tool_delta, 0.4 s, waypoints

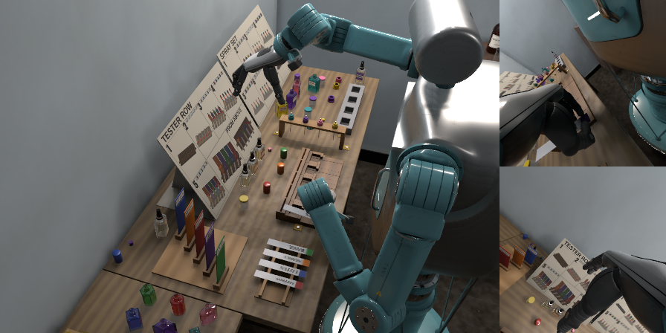R 19 650 979, 0 100 0, -93 0 36, 96, tips 15 -12 123, 21 106 124, 4 106 125. L 194 962 839, 0 100 -1, -33 -1 -94, 5, tips 17 -32 106, 18 -61 107, 7 -42 74. Base. Camera 1030, 0 67 74, 100 0 0

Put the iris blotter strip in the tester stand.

R500500500 L508401504501500500501t500500500i500500500m500499500 B500500500
